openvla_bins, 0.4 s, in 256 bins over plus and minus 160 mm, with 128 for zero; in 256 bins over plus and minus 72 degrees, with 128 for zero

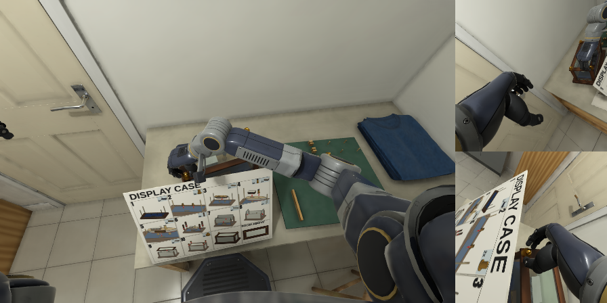R -139 74 661, 1 55 84, -99 -9 7, 25, tips 15 27 124, 24 67 125, 7 67 125, -10 40 66, -21 39 59. L -458 0 379, 8 38 92, -36 87 -33, 66, tips 15 -6 125, 21 -87 125, 4 -87 125, -12 -88 122, -27 -89 109. Base. Head -9 56. Camera 1576, 0 -55 -83

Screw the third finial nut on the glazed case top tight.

129 129 130 128 113 106 39 129 132 128 128 123 128 128 122 128 128 128 128 128 128 128 128 128 128 128 128 128 175 128 128 128 128 128 128 128 128 128 128 128 128 128 128 128 128 128 128 128 128
